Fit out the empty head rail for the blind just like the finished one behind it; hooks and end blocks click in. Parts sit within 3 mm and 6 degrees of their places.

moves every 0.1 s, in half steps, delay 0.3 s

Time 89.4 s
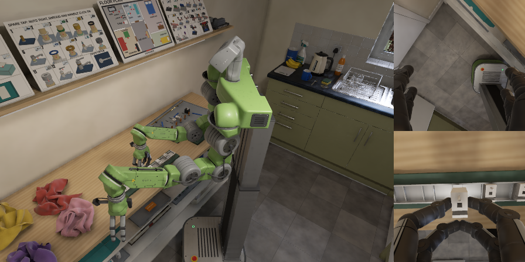C536 R436768528498600500562501579015t518485646i518516646m482505642r482495642e508720554 L438724407500600500497500600126t518574647i518426647m482426647r482574647e500688444

E415500
E435500
hold
hold
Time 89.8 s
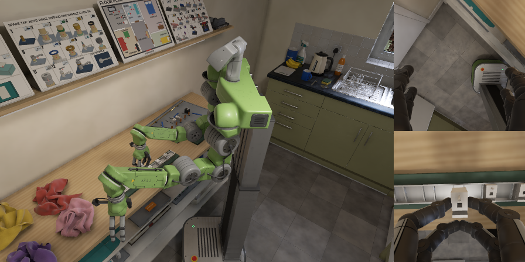C536 R436768528498600500562501579015t518485646i518516646m482505642r482495642e508720554 L438724407500600500497500600126t518574647i518426647m482426647r482574647e500688444

hold
hold
hold
hold
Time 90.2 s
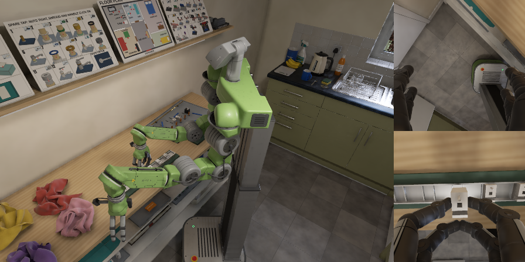C536 R436768528498600500562501579015t518485646i518516646m482505642r482495642e508720554 L438724407500600500497500600126t518574647i518426647m482426647r482574647e500688444

R501500501
R503508500
R504518499
R506532497
R506540495
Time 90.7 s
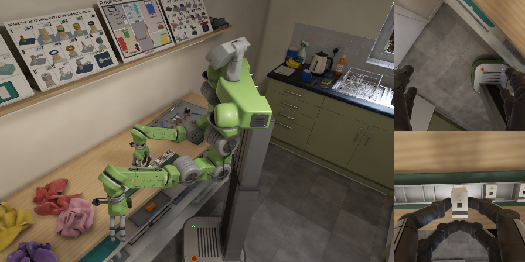C536 R436768528498600500562501579015t518485646i518516646m482505642r482495642e508720554 L438724407500600500497500600126t518574647i518426647m482426647r482574647e500688444

R506540497
R504534499
R504522502
R503510503
